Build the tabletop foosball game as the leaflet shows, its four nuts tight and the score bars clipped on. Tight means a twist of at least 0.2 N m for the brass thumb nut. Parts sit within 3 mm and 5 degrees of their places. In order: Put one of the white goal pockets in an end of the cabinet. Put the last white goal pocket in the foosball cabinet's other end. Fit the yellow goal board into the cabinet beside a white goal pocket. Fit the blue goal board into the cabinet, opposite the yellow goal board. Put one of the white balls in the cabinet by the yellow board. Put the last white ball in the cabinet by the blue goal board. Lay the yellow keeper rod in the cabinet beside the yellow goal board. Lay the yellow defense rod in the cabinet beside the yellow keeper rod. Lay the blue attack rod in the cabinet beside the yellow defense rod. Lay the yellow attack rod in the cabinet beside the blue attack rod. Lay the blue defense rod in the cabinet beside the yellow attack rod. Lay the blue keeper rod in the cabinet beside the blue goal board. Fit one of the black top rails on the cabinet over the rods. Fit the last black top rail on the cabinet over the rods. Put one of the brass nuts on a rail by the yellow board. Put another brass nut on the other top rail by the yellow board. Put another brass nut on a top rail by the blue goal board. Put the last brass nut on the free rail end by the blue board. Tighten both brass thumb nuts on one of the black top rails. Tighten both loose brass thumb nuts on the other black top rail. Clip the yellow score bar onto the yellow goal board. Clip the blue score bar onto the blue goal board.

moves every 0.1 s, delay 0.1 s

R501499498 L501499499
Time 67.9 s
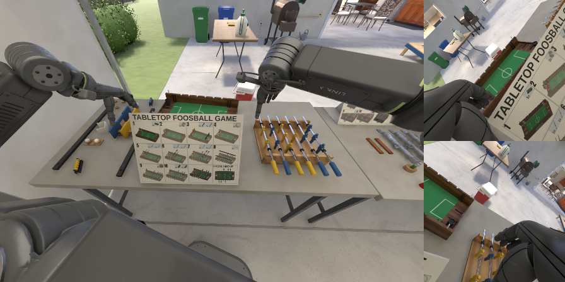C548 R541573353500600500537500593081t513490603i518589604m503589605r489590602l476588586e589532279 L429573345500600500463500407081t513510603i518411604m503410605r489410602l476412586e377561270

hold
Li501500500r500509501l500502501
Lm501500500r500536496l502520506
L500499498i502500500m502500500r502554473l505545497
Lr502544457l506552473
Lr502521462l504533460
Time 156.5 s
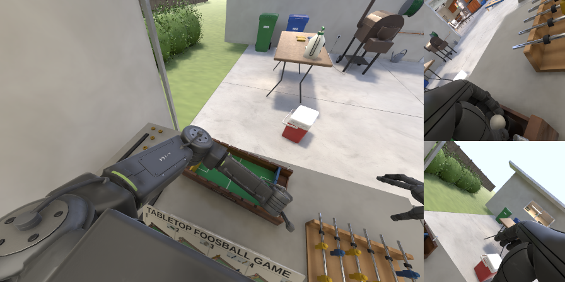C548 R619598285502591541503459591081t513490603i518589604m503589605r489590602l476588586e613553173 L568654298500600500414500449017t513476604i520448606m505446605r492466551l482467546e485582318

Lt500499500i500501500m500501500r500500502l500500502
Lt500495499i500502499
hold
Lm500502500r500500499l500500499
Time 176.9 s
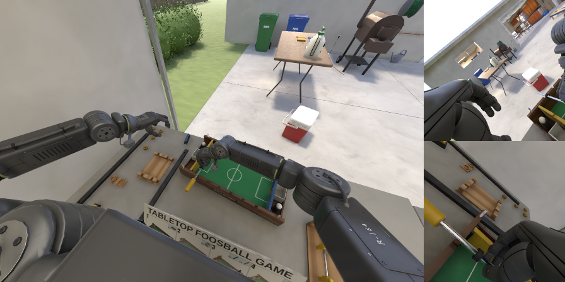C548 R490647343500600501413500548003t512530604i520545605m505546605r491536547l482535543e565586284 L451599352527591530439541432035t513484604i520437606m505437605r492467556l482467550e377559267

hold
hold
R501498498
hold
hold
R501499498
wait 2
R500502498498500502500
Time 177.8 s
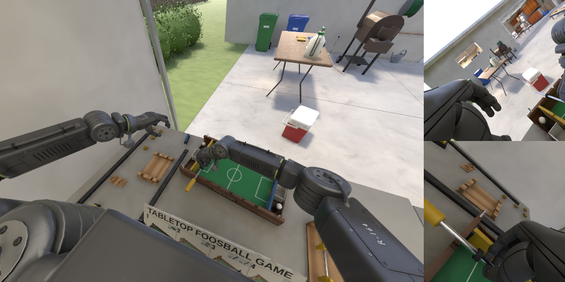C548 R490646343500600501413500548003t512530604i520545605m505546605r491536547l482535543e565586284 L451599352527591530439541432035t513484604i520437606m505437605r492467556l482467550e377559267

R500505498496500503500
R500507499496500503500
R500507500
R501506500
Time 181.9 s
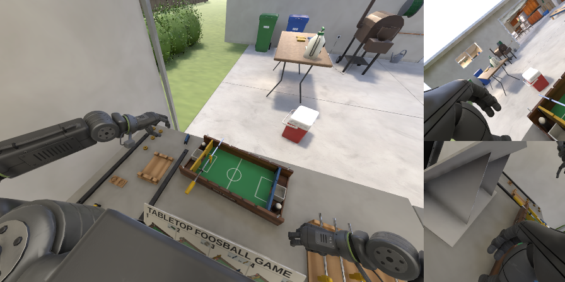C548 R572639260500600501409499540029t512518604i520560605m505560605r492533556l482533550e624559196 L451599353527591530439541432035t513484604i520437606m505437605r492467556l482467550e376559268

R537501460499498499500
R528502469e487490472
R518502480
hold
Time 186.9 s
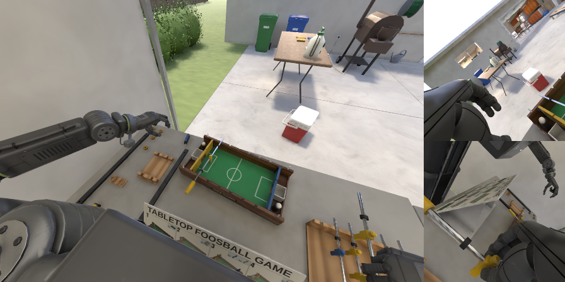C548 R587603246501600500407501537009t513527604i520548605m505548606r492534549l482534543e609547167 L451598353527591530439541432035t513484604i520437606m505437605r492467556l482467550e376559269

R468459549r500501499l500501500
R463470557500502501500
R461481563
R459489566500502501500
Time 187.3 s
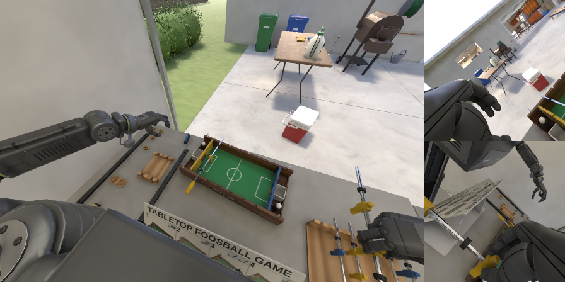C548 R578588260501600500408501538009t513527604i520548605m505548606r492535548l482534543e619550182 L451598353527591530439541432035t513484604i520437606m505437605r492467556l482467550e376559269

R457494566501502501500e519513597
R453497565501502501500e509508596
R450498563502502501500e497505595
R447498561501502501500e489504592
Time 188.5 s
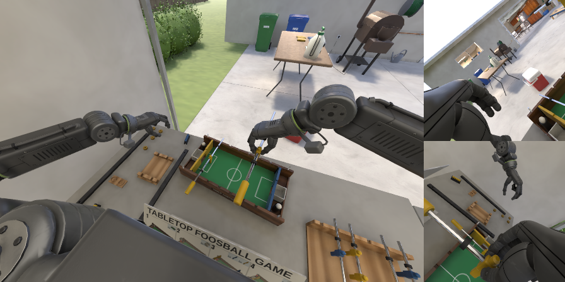C548 R532585318501600499411501545009t513527604i520549605m505548606r492536547l482535543e610555264 L451599352527591530439541432035t513484604i520437606m505437605r492467556l482467550e376559268

R443521543502503500500
R449534539
R460550531502502500500
R471562523
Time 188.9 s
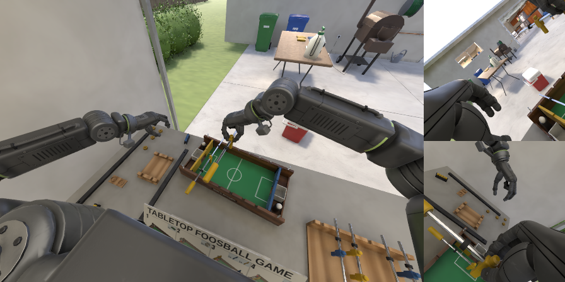C548 R514590333501600499412501547009t513527604i519548605m505548606r492536547l482535543e594555279 L451598352527591530439541432035t513484604i520437606m505437605r492467556l482467550e377559267

R482571515e477535508
R489575510501501501500
R494577506
R496576503
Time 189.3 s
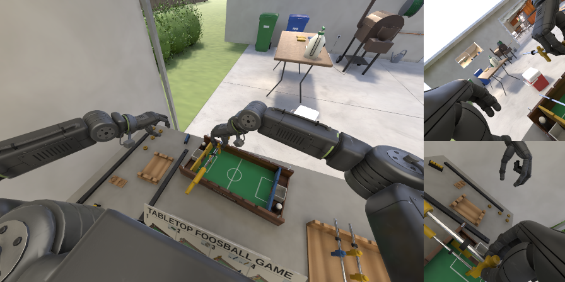C548 R506612340500600499412501548009t513527604i519548605m505548606r492536547l482535543e585566283 L451599352527591530439541432035t513484604i520437606m505437605r492467556l482467550e377559267

R498573500
R500568498
R501557497e488528494
R501545496
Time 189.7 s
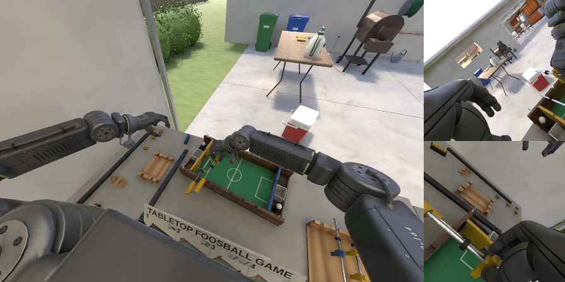C548 R505636341500600499413500549009t513527604i519548605m506548606r492536547l482535543e580579281 L451599352527591530439541432035t513484604i520437606m505437605r492467556l482467550e377559267

R500528496
R500513497
hold
hold
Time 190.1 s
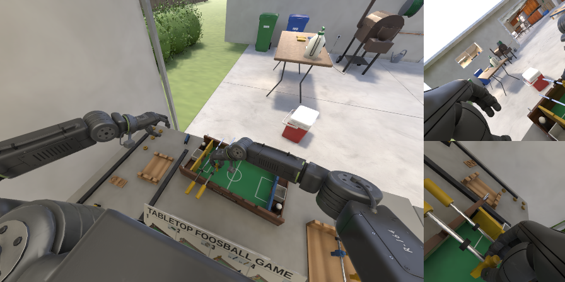C548 R505647341500600500413500549009t513527604i519548605m505548606r492536547l482535543e578585280 L451599352527591530439541432035t513484604i520437606m505437605r492467556l482467550e377559267

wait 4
R501499498
hold
hold
hold
R500499499499499501500
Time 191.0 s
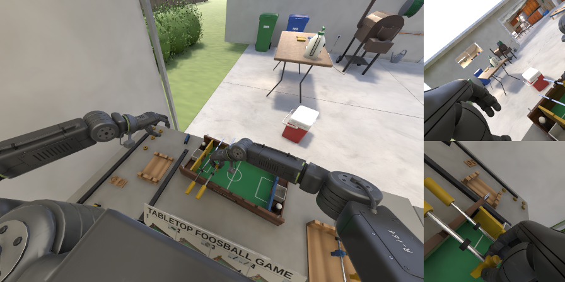C548 R506648341500600500413500549009t513527604i519548605m505548606r492536547l482535543e578585280 L451599352527591530439541432035t513484604i520437606m505437605r492467556l482467550e377559267

R500499500497499502500
R500499500495498503500
R500499500495498503500
R501499499495498503500
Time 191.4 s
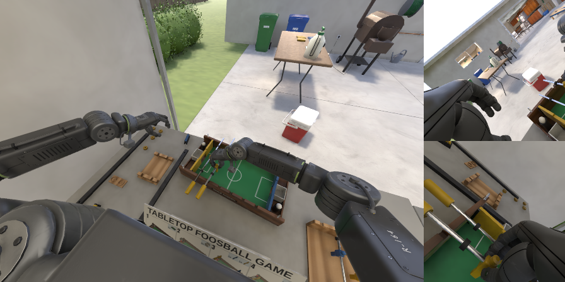C548 R505648341498600497412500548009t513527604i519548605m506548606r492536547l482535543e577585280 L451599352527591530439541432035t513484604i520437606m505437605r492467556l482467550e377559267

R501499499495498503500
hold
R500499499
hold
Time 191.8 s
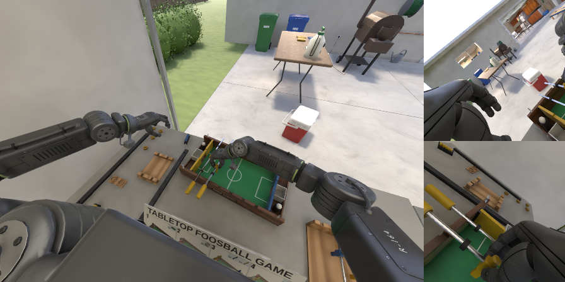C548 R506648341496600492411500546009t513527604i519548605m505548606r492536547l482535543e576586280 L451599352527591530439541432035t513484604i520437606m505437605r492467556l482467550e377559267

hold
hold
R500500498
R500501498
R500503498
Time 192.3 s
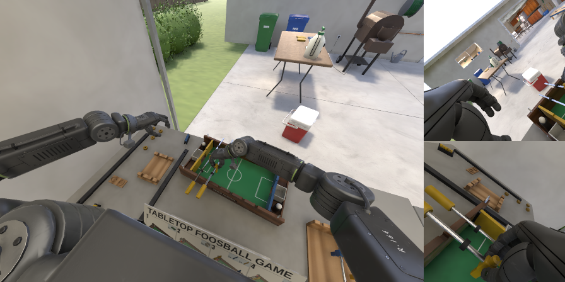C548 R505648341495599491411500546009t513527604i519548605m505548606r492536547l482535543e575587280 L451599352527591530439541432035t513484604i520437606m505437605r492467556l482467550e377559267

R501504498
R501505499
R501505499
R500506499
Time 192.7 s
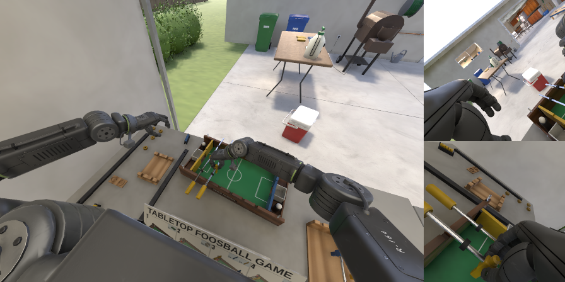C548 R505649341495599491411500546009t513527604i519548605m506548606r492536547l482535543e575587280 L451599352527591530439541432035t513484604i520437606m505437605r492467556l482467550e377559267

R500507499
R500507499
R500507499
hold
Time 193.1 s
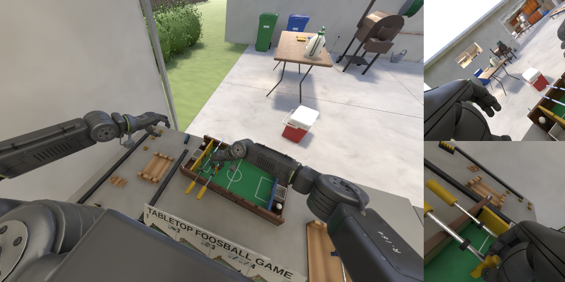C548 R505652341495599491411500546009t513527604i519548605m505548606r492536547l482535543e574589280 L451599352527591530439541432035t513484604i520437606m505437605r492467556l482467550e377559267

hold
hold
hold
Rt500510497i500496499m499494498
R501498498t500499500i500499500m500499500
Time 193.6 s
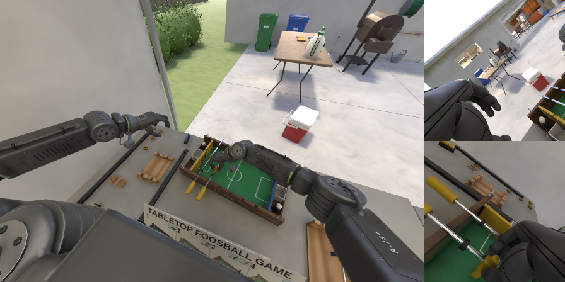C548 R505653341495599491411500546009t513527604i520549605m505548606r492536547l482535543e573589280 L451599352527591530439541432035t513484604i520437606m505437605r492467556l482467550e377559267

Ri500501500m500501500
R501497499t500499500i499502500m500502500
R501495499t500498499i500502499m500502499
R501490498t500497500i500503500m500502500
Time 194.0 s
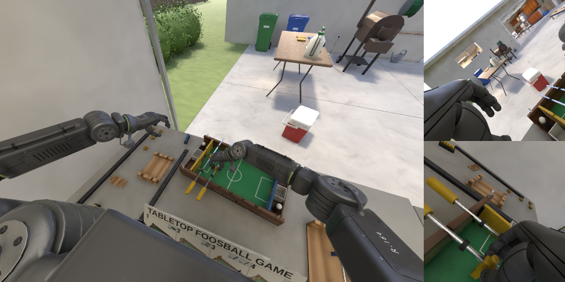C548 R505653341495599491411500546013t513525605i519551606m505550606r492536547l482535543e573589280 L451599352527591530439541432035t513484604i520437606m505437605r492467556l482467550e377559267

R501482498501500499500t500493500i500508500m500510499r500498502l500500501
R504473496502501498500i500509500m500510499r500498503l500499504e515483503
R516460489503508498500t500496500r500498505e535473498
R531452480504517498500m500503500l500499502
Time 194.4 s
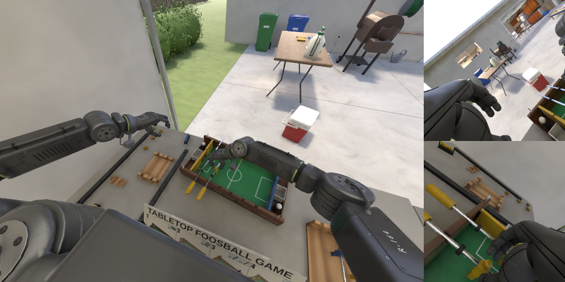C548 R506647340496600493411500546028t513519604i520559605m505559605r492534549l482534545e576587280 L451599352527591530439541432035t513484604i520437606m505437605r492467556l482467550e377559267

R551461468503528498500l500500501
R565476458502537499500r500500502l500500501
R573492453500542500500r500500503l501499503
R575498452500545500500
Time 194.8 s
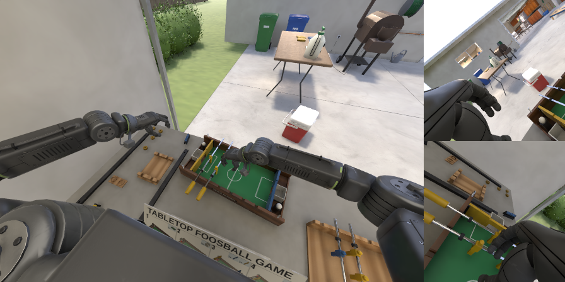C548 R522635331497600497430500571030t512518604i520561605m505561605r492534553l481534547e595578273 L451598352527591530439541432035t513484604i520437606m505437605r492467556l482467550e377559267

R577501451500546500500
R579500450500546499500
R580501448500546499500
R579502446500546499500
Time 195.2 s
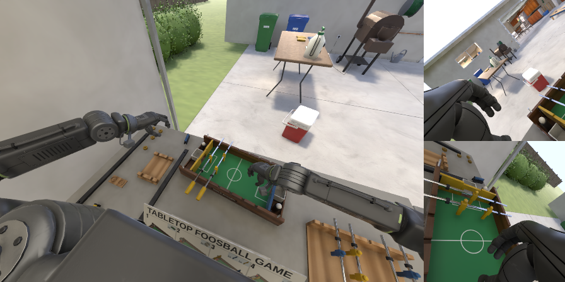C548 R546635316496600499473500596030t512518604i520561605m505561605r492534555l482533550e613581251 L451599352527591530439541432035t513484604i520437606m505437605r492467556l482467550e376559268

R578503441500546499500e526489425
R576504437499545499500e521482426
R574503436499545498500e516477430
R571504436499544498500e510474435
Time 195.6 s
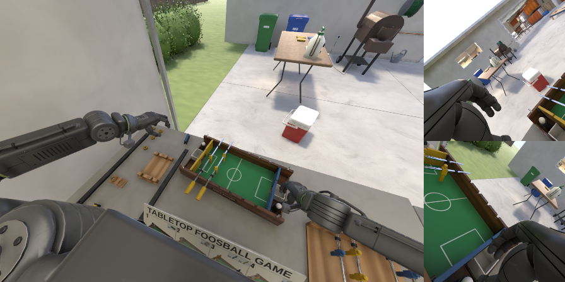C548 R571636297496600501523499597030t512518604i520561605m505561605r492534555l482533550e622578226 L451599353527591530439541432035t513484604i520437606m505437605r492467556l482467550e376559268

R568504435499544498500
R566505433498544499500
R564504429498543499500
R563503427498542499500
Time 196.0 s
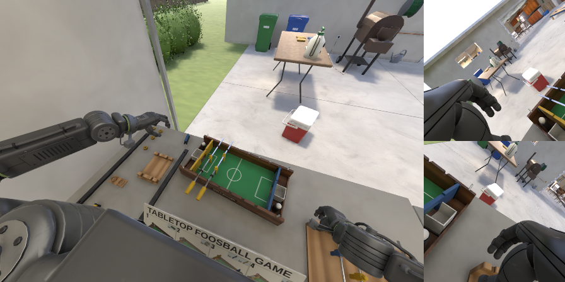C548 R592637277498600502566500575030t512518604i520561605m505561605r492534555l482533550e624569206 L451599353527591530439541432035t513484604i520437606m505437605r492467556l482467550e376559268

R561502426498542498500
R559502426498542499500
R559503425498541499500
R559504424498541499500e484462466
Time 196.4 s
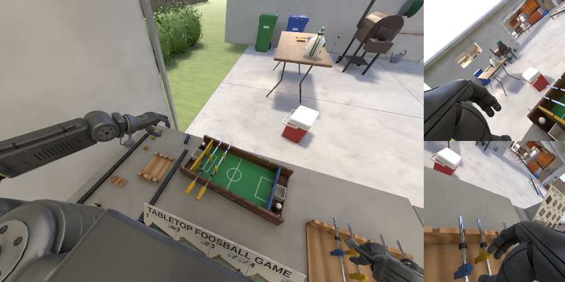C548 R612638254499600502593501537030t512518604i520561605m505561605r492534555l482533550e622555190 L451599353527591530439541432035t513484604i520437606m505437605r492467556l482467550e376559269

R558503425498540499500
R556501428498539499500
R552500435499536499500
R546500444499532499500
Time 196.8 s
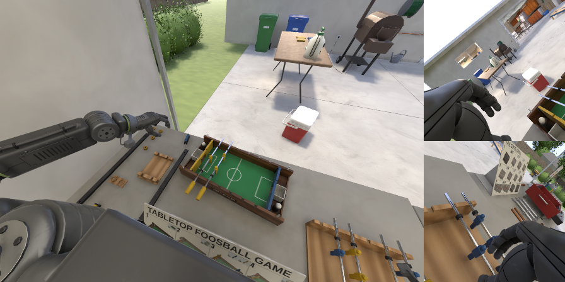C548 R630639230500600501600501494030t512518604i520561605m505561605r492534555l482533550e617543180 L451599353527591530439541432035t513484604i520437606m505437605r492467556l482467550e376559269

R536500456499526499500
R527500467499519500500
R516500480499512500500
R508499489
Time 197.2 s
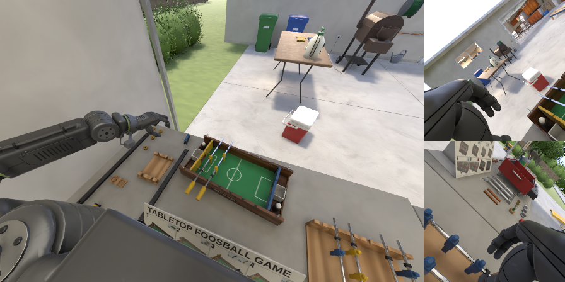C548 R641640216500600500594500467030t512518604i520561605m505561605r492534555l482533550e614539176 L451599353527591530439541432035t513484604i520437606m505437605r492467556l482467550e376559269

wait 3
R500500500
hold
R500501500
R500501501
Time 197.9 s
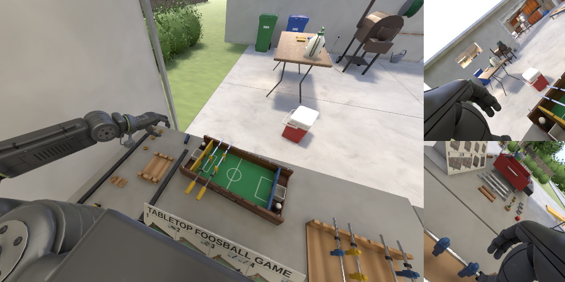C548 R643639215500600500593500463030t512518604i520561605m505561605r492534555l482533550e613538176 L451599353527591530439541432035t513484604i520437606m505437605r492467556l482467550e376559269

hold
hold
hold
hold
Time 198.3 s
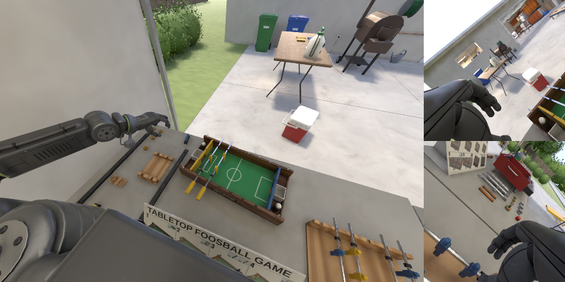C548 R643640215500600500593500463030t512518604i520561605m505561605r492534555l482533550e613539176 L451599353527591530439541432035t513484604i520437606m505437605r492467556l482467550e376559269

R502510499
R504521499
R506532498
R506537498
R504534498
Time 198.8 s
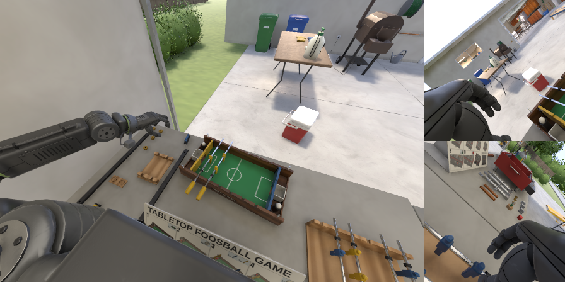C548 R644645215500600500593500463030t512518604i520561605m505561605r492534555l482533550e616542178 L451599353527591530439541432035t513484604i520437606m505437605r492467556l482467550e376559269

R502527498
R500516499
R499508499
hold
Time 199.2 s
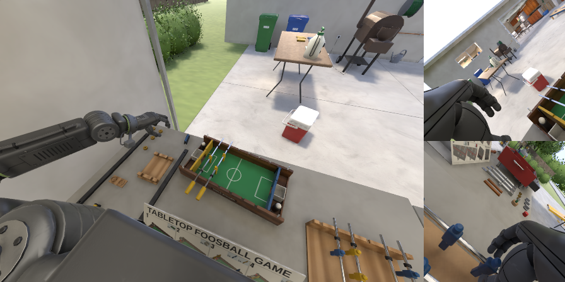C548 R645655214500600500593500463030t512518604i520561605m505561605r492534555l482533550e619548182 L451599353527591530439541432035t513484604i520437606m505437605r492467556l482467550e376559269

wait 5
R499499499
hold
hold
hold
Rt500503500i500498500m500497500
Rt500505500i500495500m500495500
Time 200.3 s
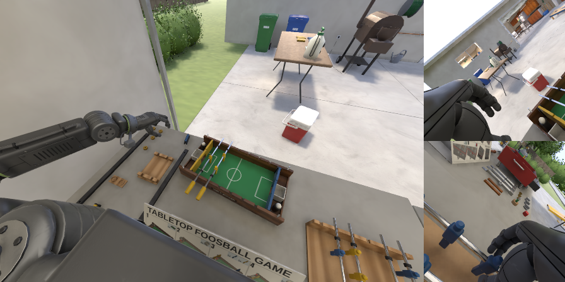C548 R645655214500600500593500463030t512518604i520561605m505561605r492534555l482533550e619549183 L451599353527591530439541432035t513484604i520437606m505437605r492467556l482467550e376559269

Rt500505500m500495500
Rt500504500i500495500m500495500
Rt500504500i500495500m500495500
Rt500504500i500495500m500495500
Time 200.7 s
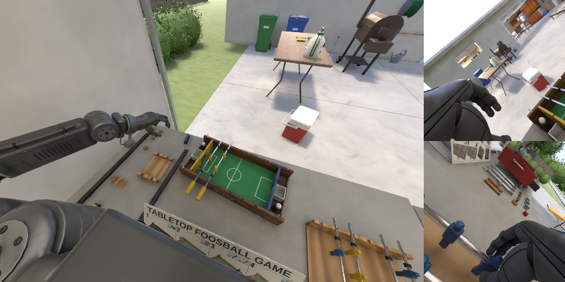C548 R645655214500600500593500463020t513523604i520556605m505555605r492534555l482533550e619549183 L451599353527591530439541432035t513484604i520437606m505437605r492467556l482467550e376559269

Rt500504500i500495500m500495500
Rt500504500i500495500m500495500
Rt500499500i500495500
Rt500505499i500498499m500497499
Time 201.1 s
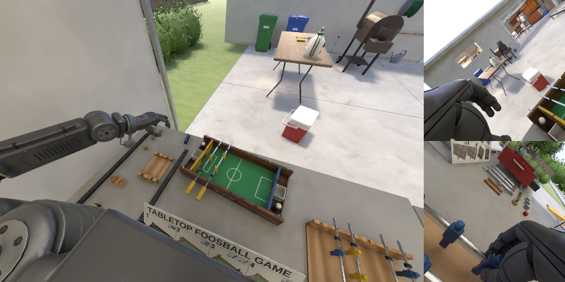C548 R645655214500600500593500463012t513526605i520550606m505550606r492534555l482533550e619549183 L451599353527591530439541432035t513484604i520437606m505437605r492467556l482467550e376559269

Rt501513496i499496498m500495497r500500499l500501499
Rt502521493i498493497m499493496r500500497l500500498
R500499500t502521492m499492495l501500498
R500497500i499490496m499490495l501500498
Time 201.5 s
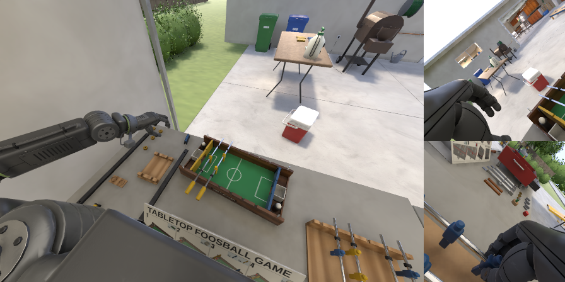C548 R645655214500600500593500463009t513527604i520549605m506549605r492534554l482533549e619549183 L451599353527591530439541432035t513484604i520437606m505437605r492467556l482467550e376559269

R500492500i499490496r500500498l501500498
R499480500r500500498l500500498
R499465500t502519493r500500498l500500498
R500448500
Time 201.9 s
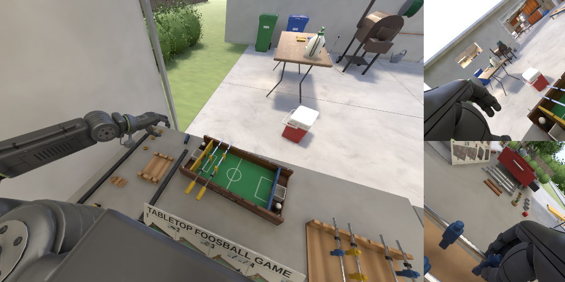C548 R645653215500600500593500463009t512528604i520549605m505549605r492534551l483533546e618547182 L451599353527591530439541432035t513484604i520437606m505437605r492467556l482467550e376559269

R502435502r500500498l500500498e475463471
R497432511500495500500e474464473
R490437523500488500500
R478455540500479500500r499501499l500501499
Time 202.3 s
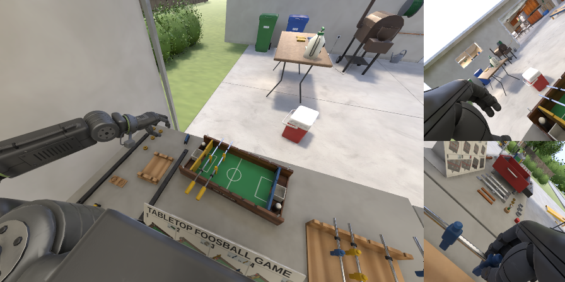C548 R645635216500600500593500464009t512528604i520549605m505549605r492534549l482533544e612536174 L451599353527591530439541432035t513484604i520437606m505437605r492467556l482467550e376559269

R468474555500472500500
R463488565500468500500
R461495568500466501500
R461497568501466501500r500501499l500501500
